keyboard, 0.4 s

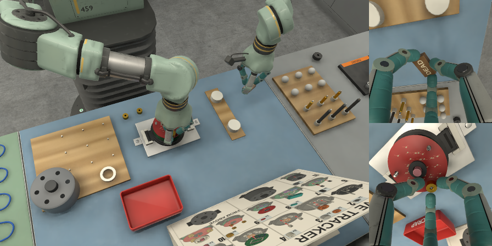R 19 660 360, 0 100 0, 73 0 -69, 23, tips 0 -19 146, 17 10 147, -17 10 146. L 255 640 538, 0 100 0, -70 1 72, 27, tips 0 7 146, 27 -12 148, -26 -11 148. Base. Camera 721, 7 86 51, 100 -8 0

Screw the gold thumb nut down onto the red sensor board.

R> e1 x8 thumb 0 3 1 index -4 -2 0 middle 4 -3 0 L> x15
